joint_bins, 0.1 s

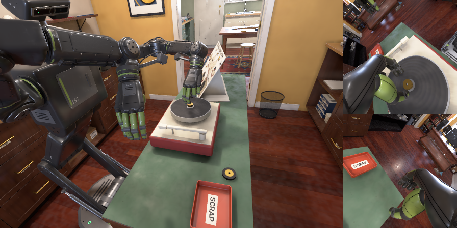R joints 130 21 -117 105 -81 100 -43, 451 -142 1075, 0 0 -100, 43 -90 0, 60, tips 15 9 124, 21 84 125, 4 84 125, -12 85 122, -27 83 111. L joints 91 49 -88 79 124 -77 -67, 507 210 986, 0 0 -100, 8 100 0, 42, tips 15 -18 124, 24 -75 125, 7 -76 125, -10 -40 66, -21 -39 60. Torso joints 403. Base. Camera 691 -486 1377, -32 77 -55, 94 32 -9

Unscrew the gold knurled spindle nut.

128 128 128 128 128 128 128 159 128 128 128 128 128 128 128 128 128 128 128 128 128 128 128 126 128 128 128 127 129 127 112 128 128 128 128 128 128 128 128 128 128 128 128 128 128 128 128 128 128 128
